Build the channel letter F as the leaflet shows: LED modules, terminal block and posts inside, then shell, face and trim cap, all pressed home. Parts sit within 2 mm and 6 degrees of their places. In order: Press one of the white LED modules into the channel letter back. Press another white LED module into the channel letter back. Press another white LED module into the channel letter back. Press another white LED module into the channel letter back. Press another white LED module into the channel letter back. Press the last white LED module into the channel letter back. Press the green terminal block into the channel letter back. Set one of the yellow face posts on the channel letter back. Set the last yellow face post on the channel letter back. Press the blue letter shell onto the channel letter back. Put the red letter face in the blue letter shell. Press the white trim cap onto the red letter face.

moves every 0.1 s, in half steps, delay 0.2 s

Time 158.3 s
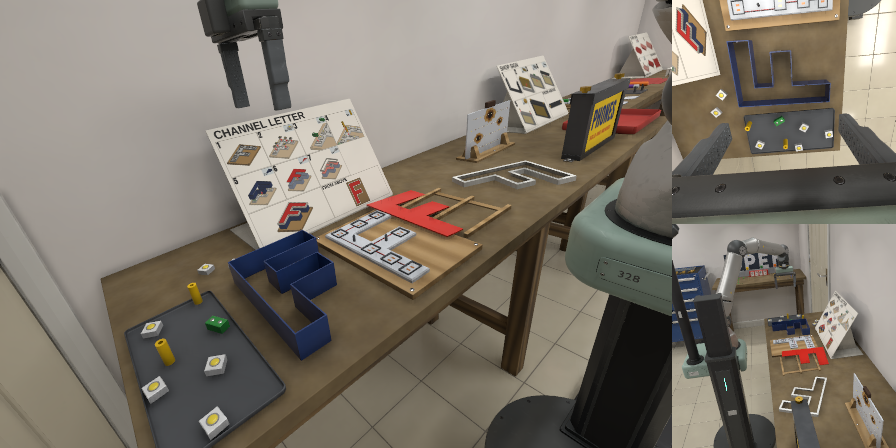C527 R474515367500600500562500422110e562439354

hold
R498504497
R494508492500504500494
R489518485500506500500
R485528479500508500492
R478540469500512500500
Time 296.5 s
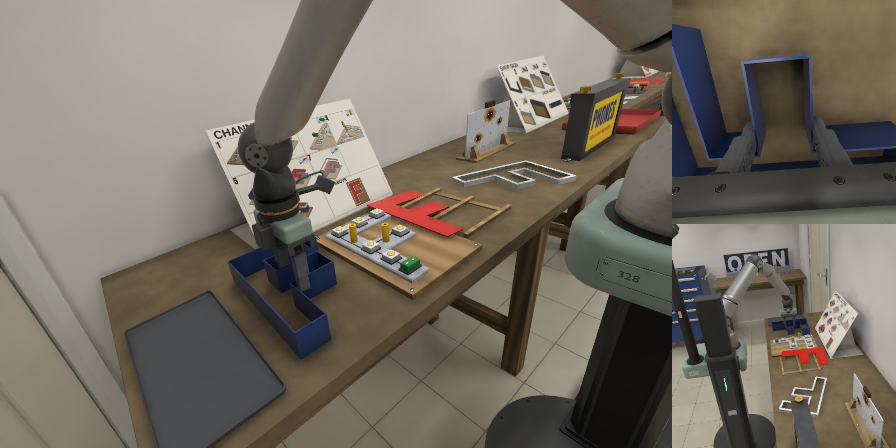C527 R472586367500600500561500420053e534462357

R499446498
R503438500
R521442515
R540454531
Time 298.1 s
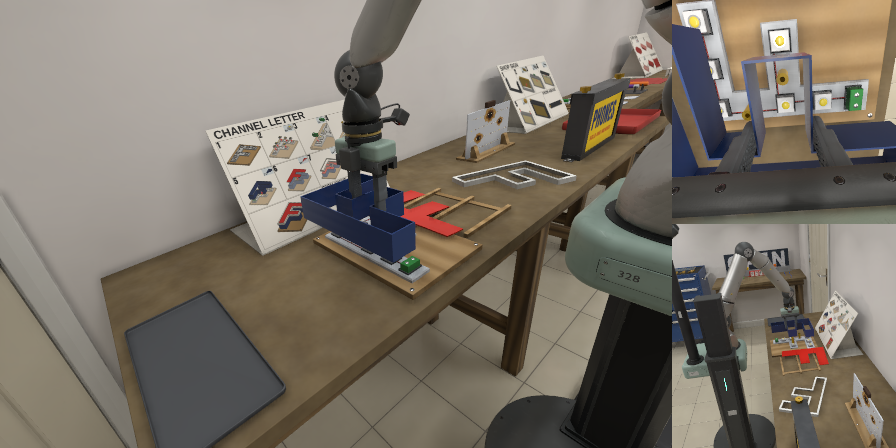C527 R510568394499600500562500422053e562441367

R519512516
R508512507
R503508500
hold
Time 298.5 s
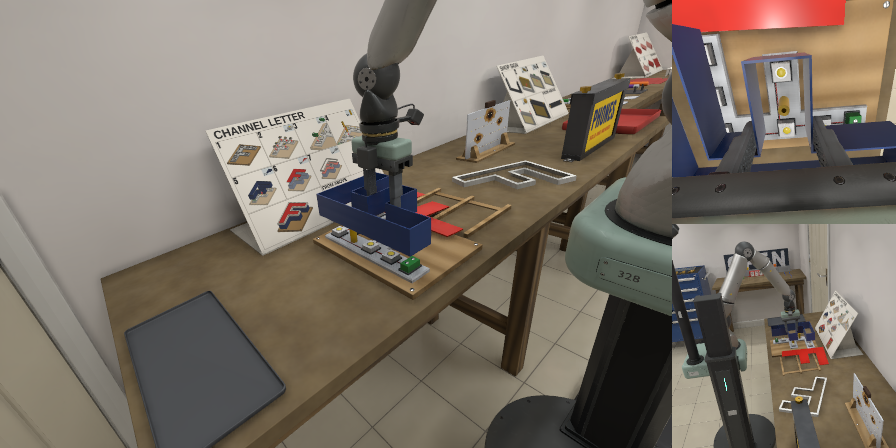C527 R516571399500600500562500422053e565440369

hold
hold
R500502500
R498506501500498500500
R498514501
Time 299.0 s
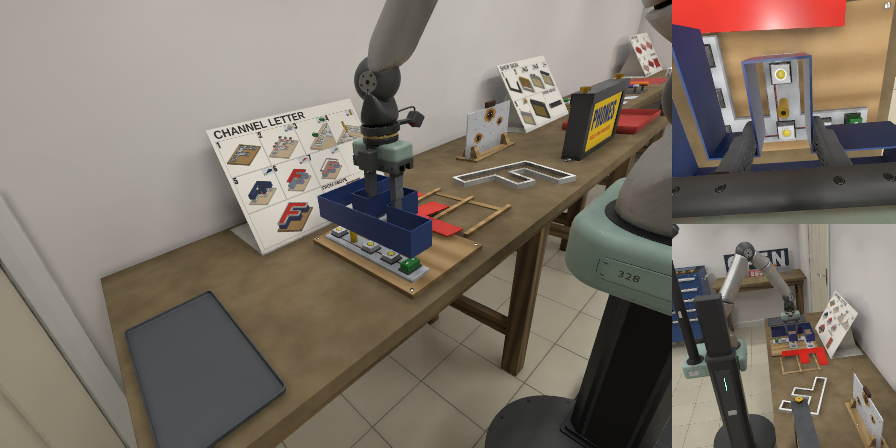C527 R517571399500600500562500422053e564441370

R500520500
R500524500
R500526500
R500524500
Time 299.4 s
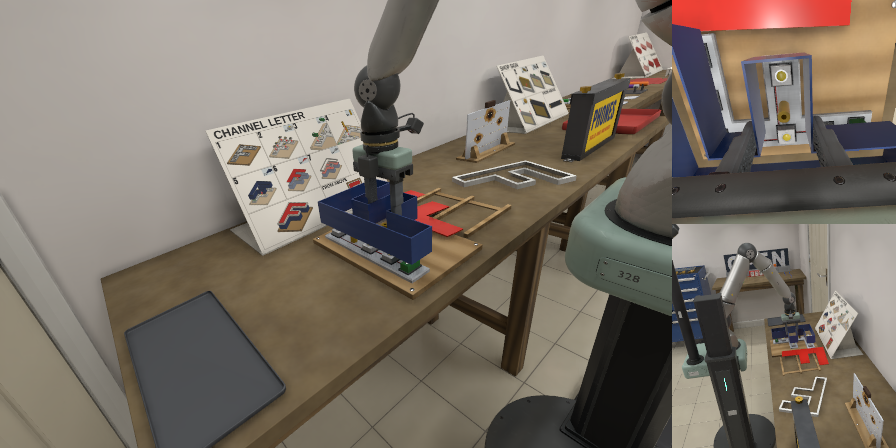C527 R516575399500600500563500422053e562442371

R501520502
R500516503
R498510501
hold
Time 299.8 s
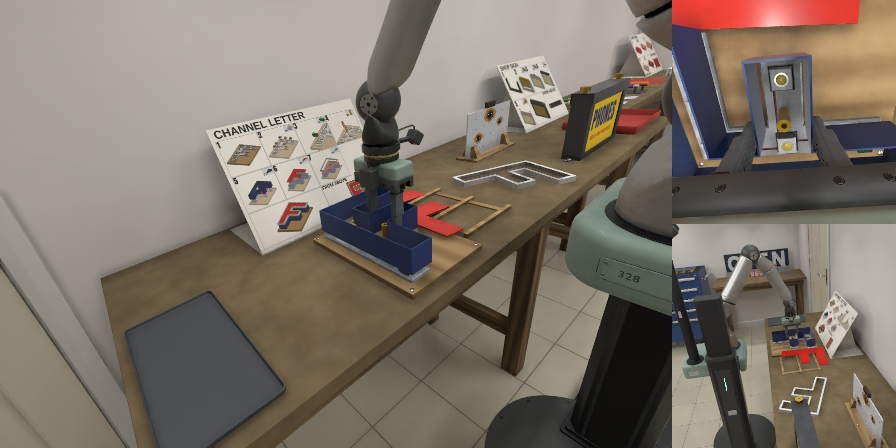C527 R516580399500600500563500422053e559445373

R500500500
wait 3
R502500499
R502502499
R502504499
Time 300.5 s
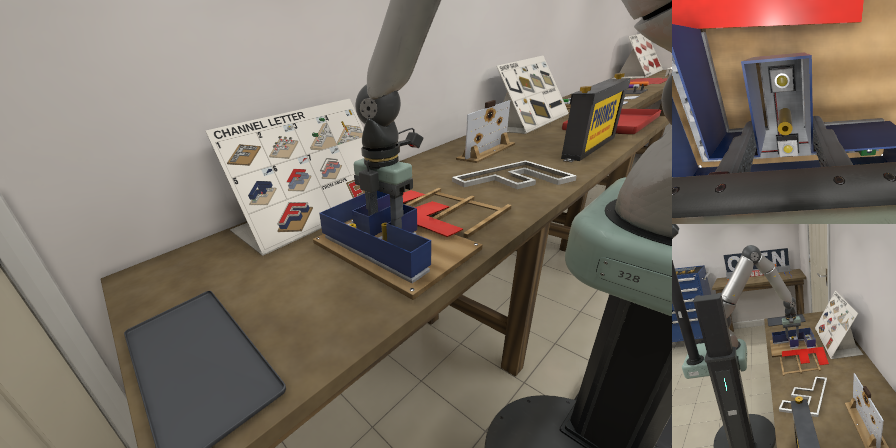C527 R516581399500600500563500422053e558446374

hold
R500502500
R500504500
R500504500
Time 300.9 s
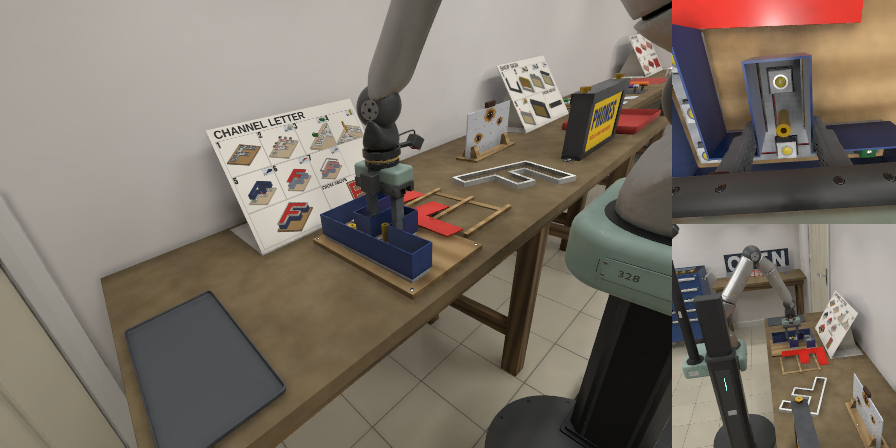C527 R517582399500600500563500422053e557446374

R500504500
hold
R500502500
R500502500
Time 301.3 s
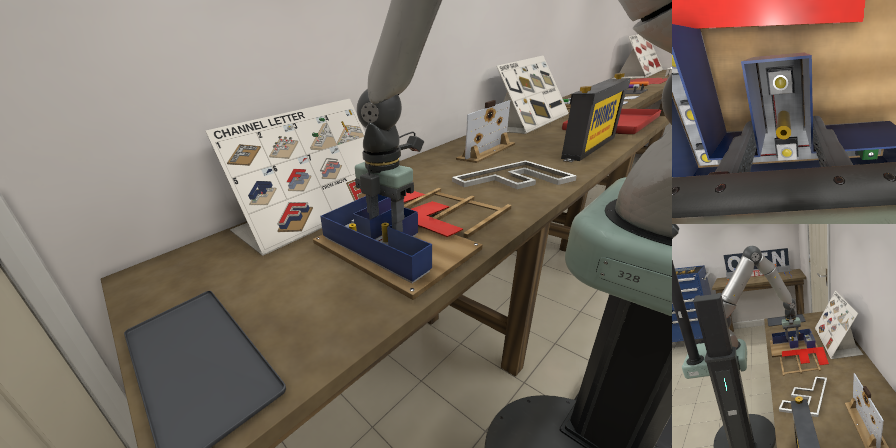C527 R517583399500600500563500422053e557447374

R500502500
R501502502
R500502500
R500504500
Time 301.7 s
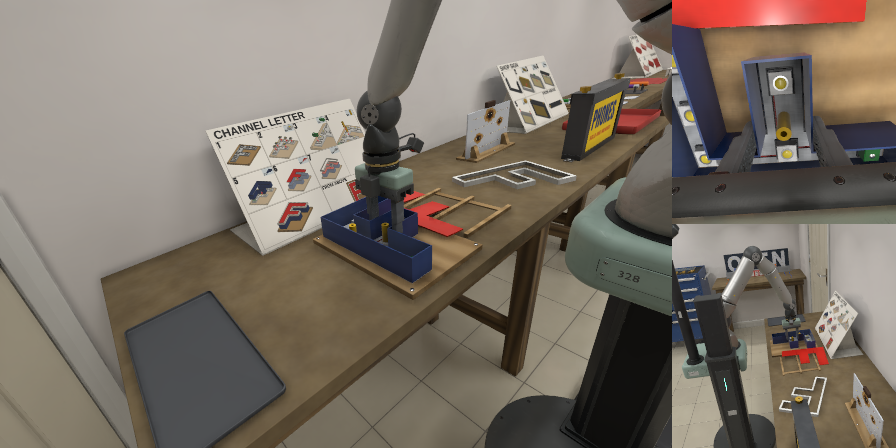C527 R517584399500600500563500422053e556447375

hold
R500502500
R500500500
hold
hold
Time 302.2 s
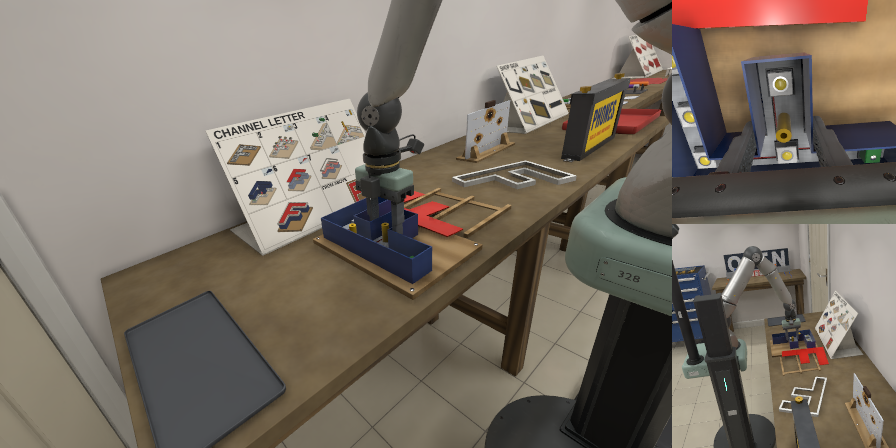C527 R517584399500600500563500422053e556447375

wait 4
R500500500
R500504500
R500506500
R500508500
R500510500
R500512500
R500514500
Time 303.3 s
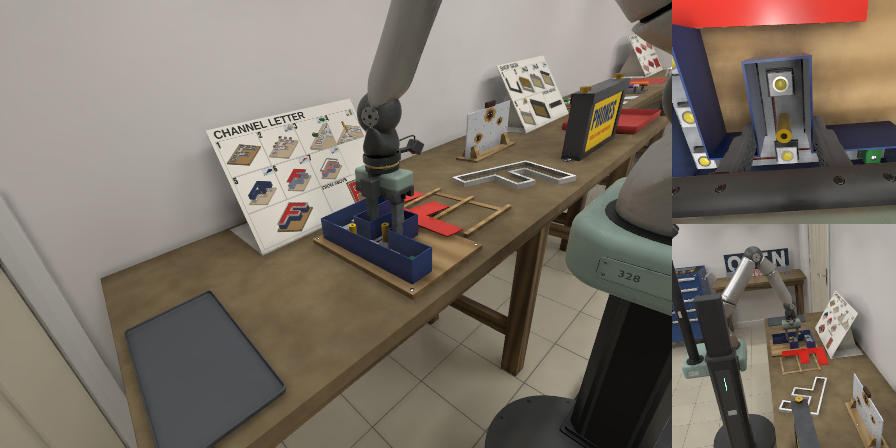C527 R517584399500600500563500422053e556448375

R500500500
hold
hold
hold
hold
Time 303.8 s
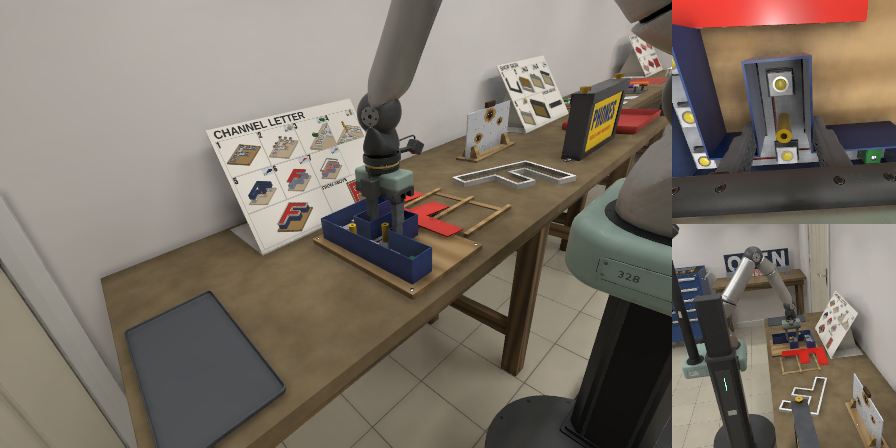C527 R517584399500600500563500422053e556448375

hold
R500500500500500500515
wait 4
R500494500
R502486499
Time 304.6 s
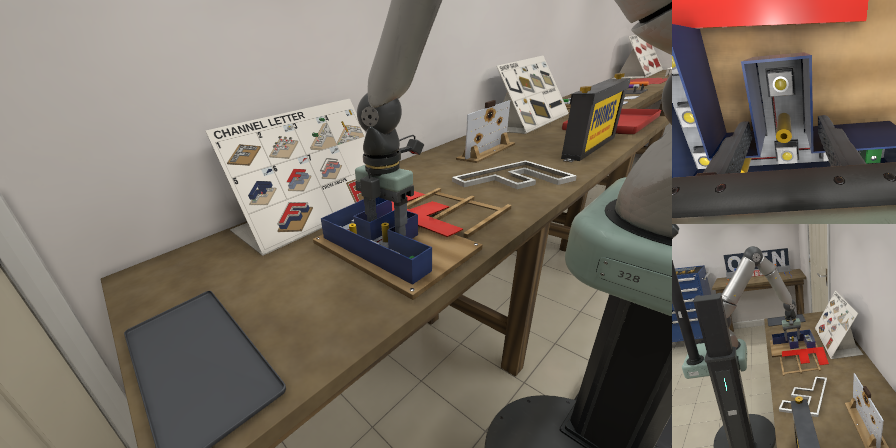C527 R517584399500600500563500422068e556448375

R504472502
R505458506
R514454519498502501500
R530458538497502502497
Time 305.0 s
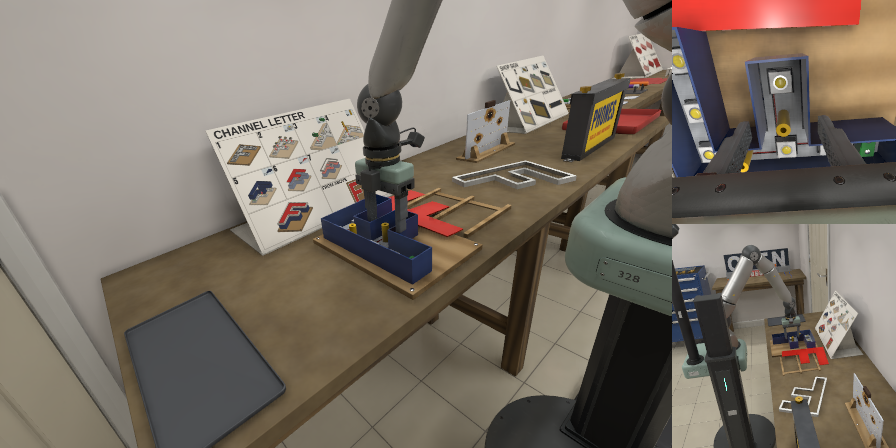C527 R517580399500600500563500422068e558446374

R543470555497502502500
R551484567498502504500
R555494572498502504500
R555498572497504502500
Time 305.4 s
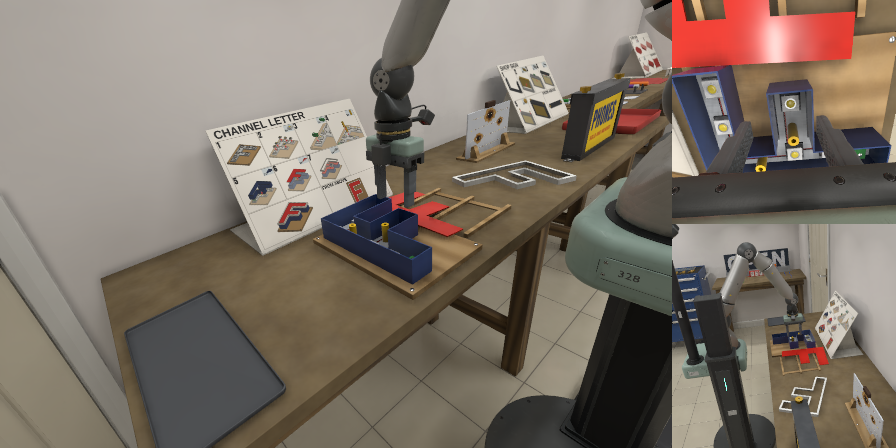C527 R524572409498600498562500421065e568441375

R553504570497504502500
R555512569497504502500
R548528559498504504500
R535548544
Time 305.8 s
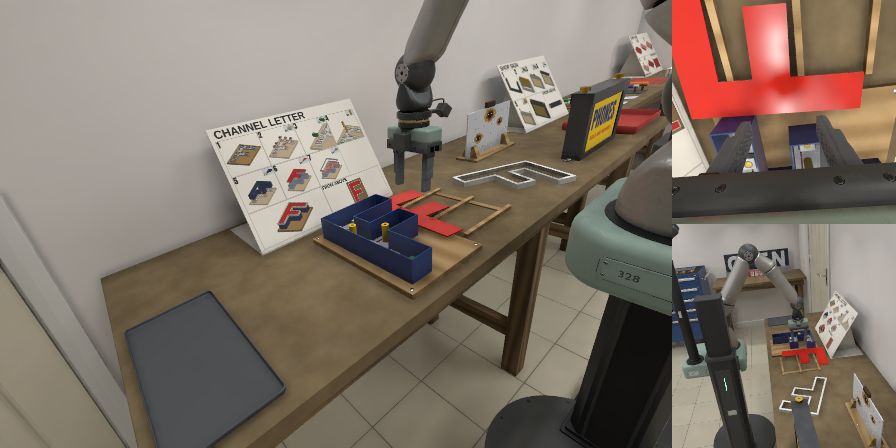C527 R535572423495600496560500420065e575441384

R518556524498500501500
R506552508
R500540500
R500528500
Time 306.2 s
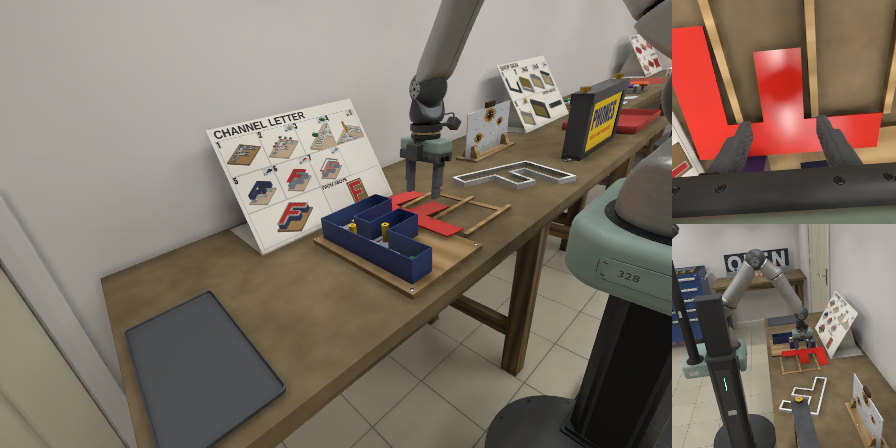C527 R543582433493600494559499419065e576447395

R500514500
hold
hold
R500502500
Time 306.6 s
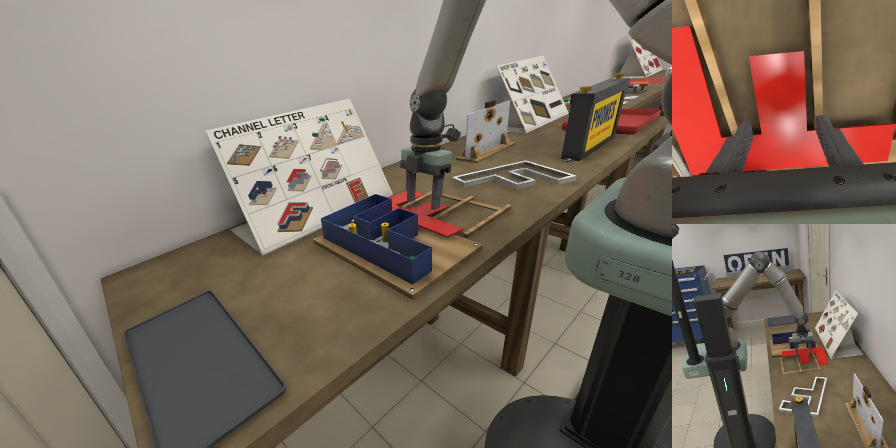C527 R543587433493600494559499419065e574451399

R500506500500502500497
R500510500
R498512501
R498514501
R499514498503500500500
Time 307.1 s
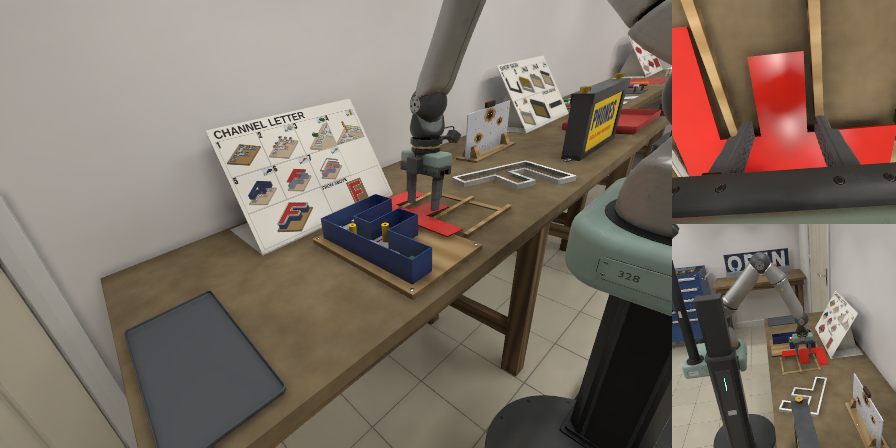C527 R543589433493600494558499419062e574452400

R499510498
R499506498
hold
hold
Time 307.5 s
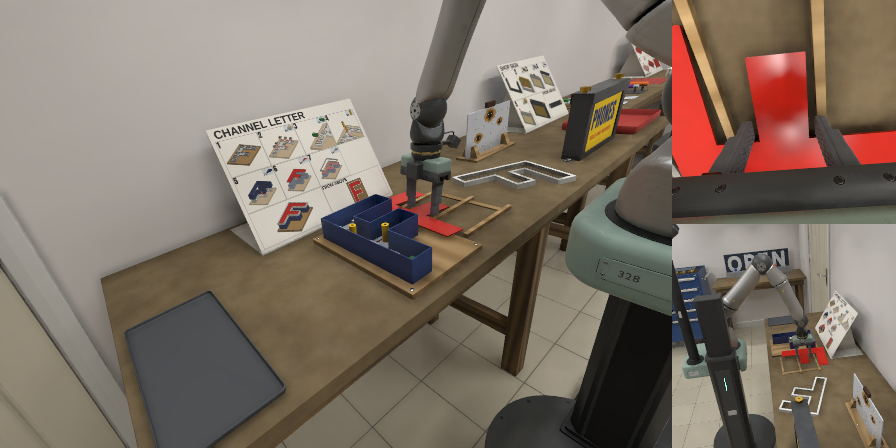C527 R543591433493600496558500418062e573453401

hold
R498502501499500498500
hold
R498502501
